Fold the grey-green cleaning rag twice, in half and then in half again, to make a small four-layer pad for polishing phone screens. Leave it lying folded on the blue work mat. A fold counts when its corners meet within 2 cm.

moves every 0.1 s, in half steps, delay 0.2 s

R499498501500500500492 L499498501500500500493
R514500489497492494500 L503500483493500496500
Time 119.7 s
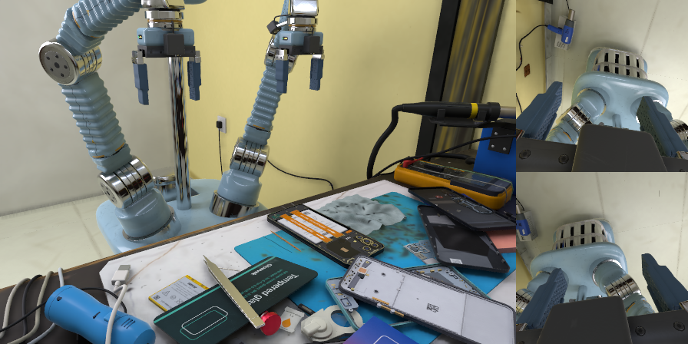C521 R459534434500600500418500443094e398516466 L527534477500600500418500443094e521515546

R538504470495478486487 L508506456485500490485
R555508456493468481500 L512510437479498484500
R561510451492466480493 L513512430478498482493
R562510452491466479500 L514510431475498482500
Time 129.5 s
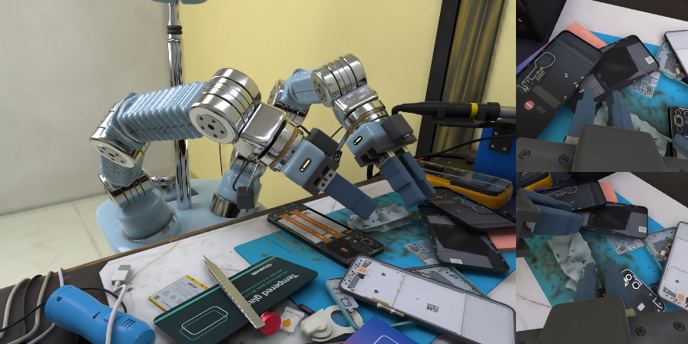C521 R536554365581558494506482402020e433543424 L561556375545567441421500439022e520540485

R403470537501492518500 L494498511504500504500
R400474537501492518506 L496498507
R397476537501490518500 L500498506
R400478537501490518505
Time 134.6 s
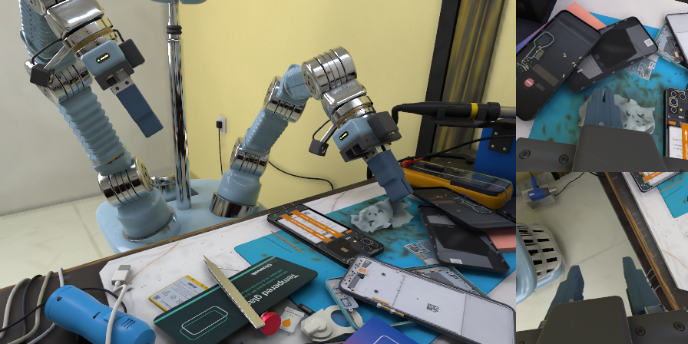C521 R462537390549587507531490405050e400522448 L557558377544571445422500438001e519540485

hold
hold
hold
hold
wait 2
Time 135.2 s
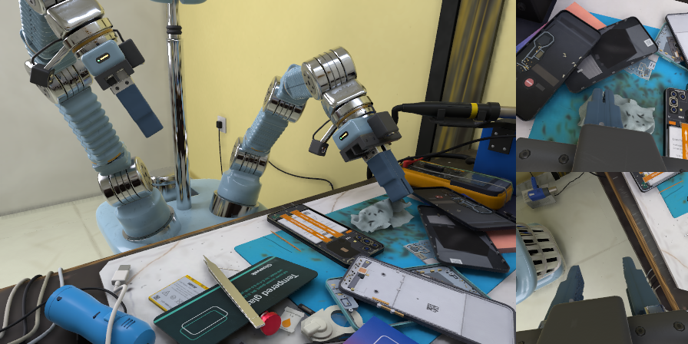C521 R462537390549587507531490405050e400522448 L557558377544571445422500438001e519540485

hold
hold
hold
hold
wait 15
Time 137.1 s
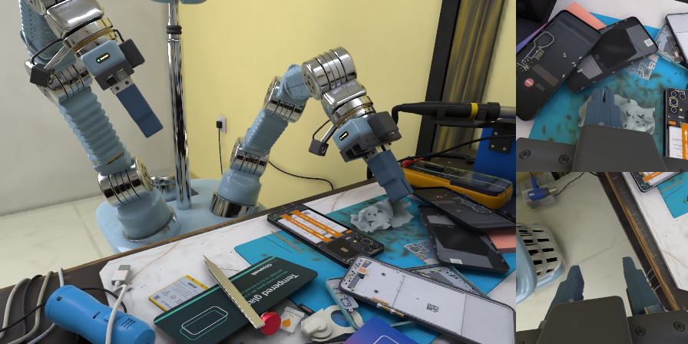C521 R462537390549587507531490405050e400522448 L557558377544571445422500438001e519540485

hold
hold
hold
hold
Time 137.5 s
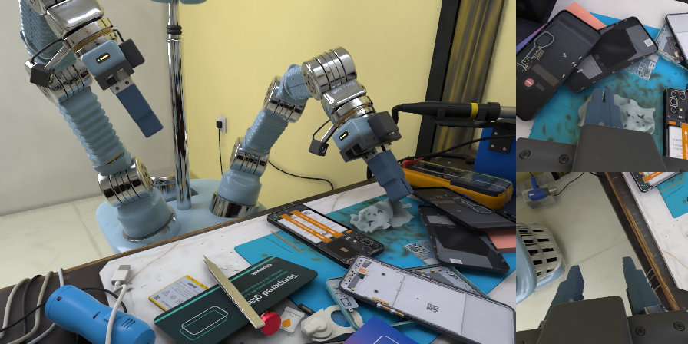C521 R462537390549587507531490405050e400522448 L557558377544571445422500438001e519540485

hold
hold
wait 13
L502506493500508500500
L503514486500516500500
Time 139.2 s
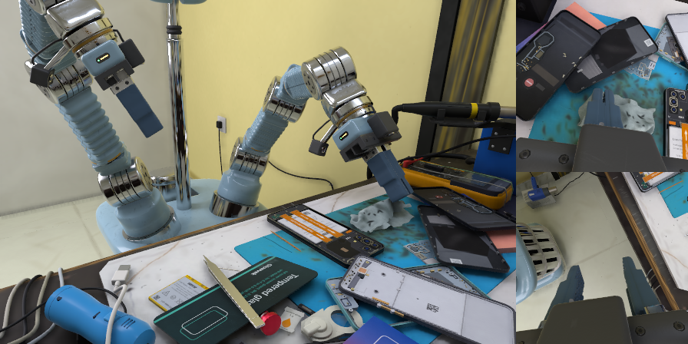C521 R462537390549587507531490405050e400522448 L557558377544571445422500438001e519540485

L505518485500518500500
L503514489499516499500
hold
L500500500
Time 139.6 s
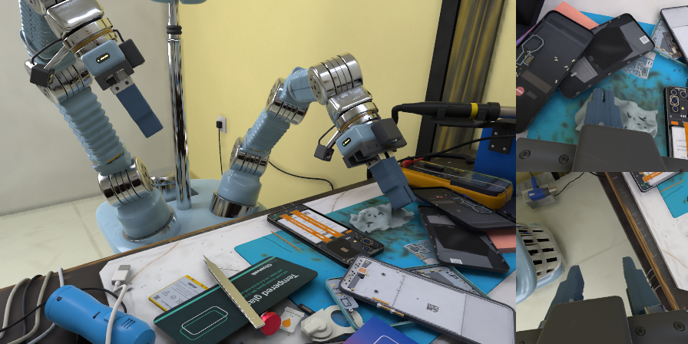C521 R462537390549587507531490405050e400522448 L557561374539571441417500444001e522541485

hold
hold
hold
hold
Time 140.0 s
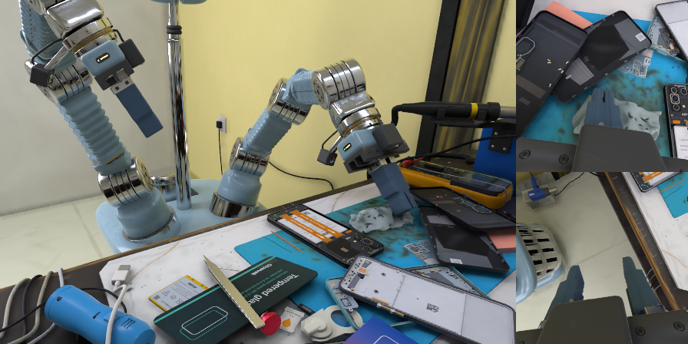C521 R462537390549587507531490405050e400522448 L557562373537570440415500448001e523541485

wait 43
L504500507
L507504510500500500521
hold
L501500504
hold
hold
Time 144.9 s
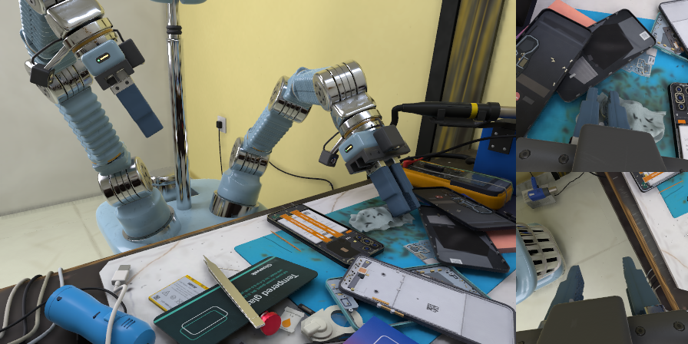C521 R462537390549587507531490405050e400522448 L558563374537570440415500448020e523540487

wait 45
L500494503
L500480508501504501500
L500466514501508501500
L501458527503514503500
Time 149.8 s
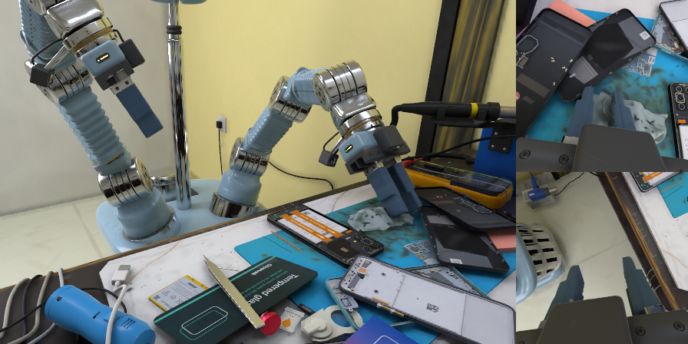C521 R462537390549587507531490405050e400522448 L558562375537571440414500448022e524540487

L499462534506516503500
L501474527504512502500
hold
hold
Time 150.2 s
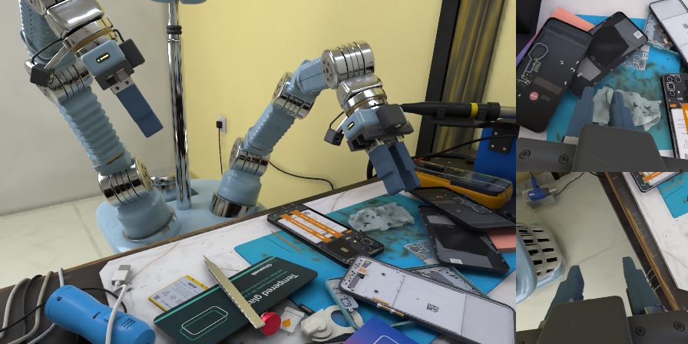C521 R462537390549587507531490405050e400522448 L558555380530573439410500457022e526538490

hold
L506510497487504495500
L510522493478508491500
L509530497478508491500
L503528497485506495500
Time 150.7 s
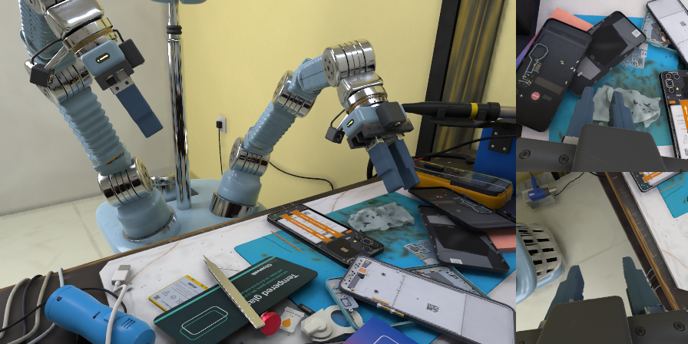C521 R462537390549587507531490405050e400522448 L558556379530571436409500458022e527536493

L503524500492504497500
L501518501
L500508503
hold
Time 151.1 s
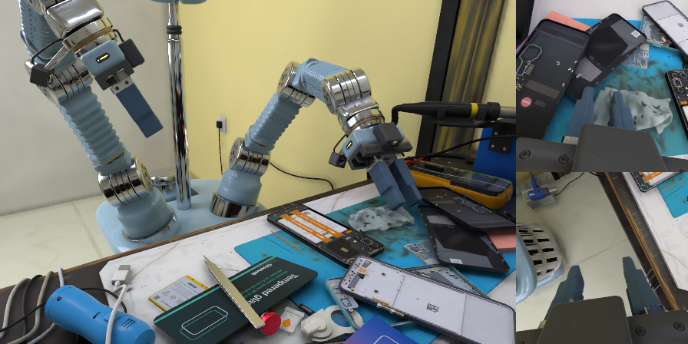C521 R462537390549587507531490405050e400522448 L559563378530562427408500462022e530532500

hold
L500502503501500501478
hold
hold
hold
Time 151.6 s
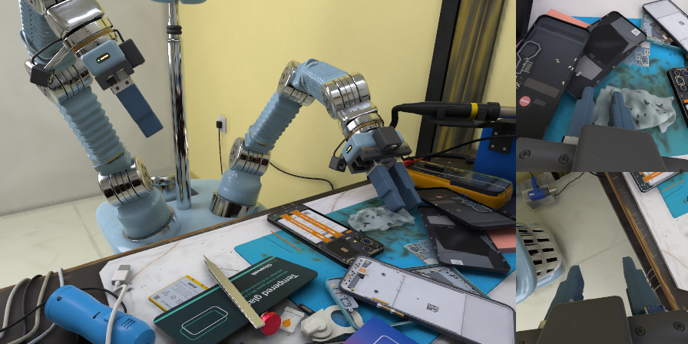C521 R462537390548587507531490405050e400522448 L559563378530561427407500462022e530532501

hold
hold
hold
hold
hold
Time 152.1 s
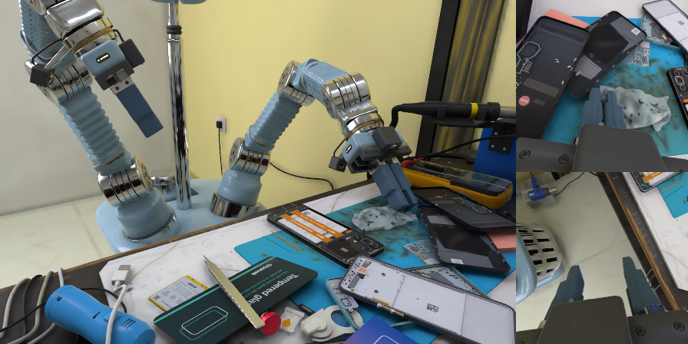C521 R462537390549587507531490405050e400522448 L559563378530561427407499462002e530532501

hold
L496492501506500494500
L487474498510500485500
L476458492515502478500
L469456488519504474500
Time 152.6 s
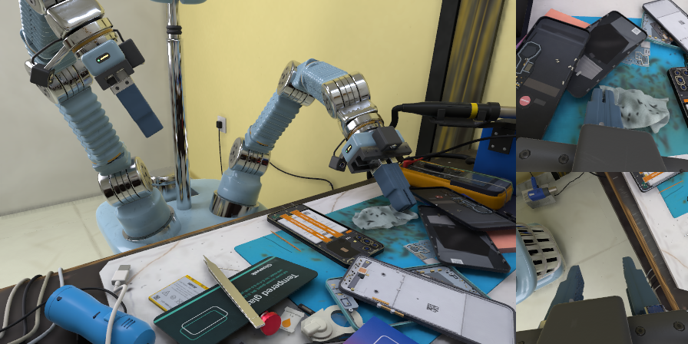C521 R462537390548587507531490405050e400522448 L559563378531562428407503463002e528532499

L472468488515504478500
hold
hold
L501496501500500500500
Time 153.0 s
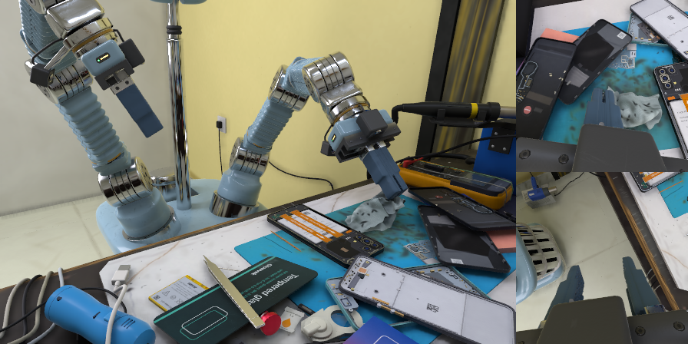C521 R462537390548587507531490405050e400522448 L553556376539564434408521466002e522534493

hold
hold
L480486494509502486500
L458476485515504472500
